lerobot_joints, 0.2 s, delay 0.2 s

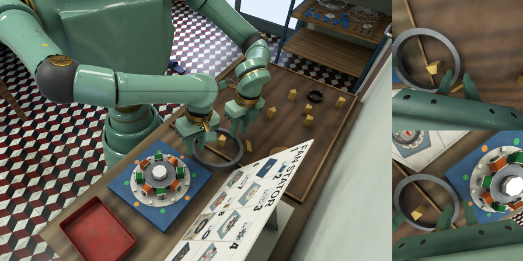R joints 96 -6 -105 74 -119 95 -130, 460 72 883, 3 -9 -100, 5 -100 9, 27. L joints 45 40 -40 110 106 -133 -82, 457 227 870, 3 -8 -100, -4 100 -8, 27. Torso joints 307. Base. Camera 863 -155 1491, -57 33 -75, 48 88 1
{"right_j1.pos": 96.0, "right_j2.pos": -6.2, "right_j3.pos": -105.4, "right_j4.pos": 74.3, "right_j5.pos": -119.4, "right_j6.pos": 94.9, "right_j7.pos": -130.2, "right_grip.pos": 24, "left_j1.pos": 45.2, "left_j2.pos": 39.7, "left_j3.pos": -39.8, "left_j4.pos": 109.9, "left_j5.pos": 106.2, "left_j6.pos": -132.7, "left_j7.pos": -81.9, "left_grip.pos": 25, "t1.pos": 306.8, "forward.pos": 0.0, "left.pos": 0.0, "turn_left.pos": 0.0}

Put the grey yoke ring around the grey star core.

{"right_j1.pos": 95.1, "right_j2.pos": -6.8, "right_j3.pos": -105.9, "right_j4.pos": 72.5, "right_j5.pos": -119.5, "right_j6.pos": 94.2, "right_j7.pos": -130.9, "right_grip.pos": 24, "left_j1.pos": 44.4, "left_j2.pos": 39.0, "left_j3.pos": -39.5, "left_j4.pos": 109.2, "left_j5.pos": 104.7, "left_j6.pos": -132.1, "left_j7.pos": -83.0, "left_grip.pos": 25, "t1.pos": 306.8, "forward.pos": 0.1, "left.pos": -0.1, "turn_left.pos": 0.0}
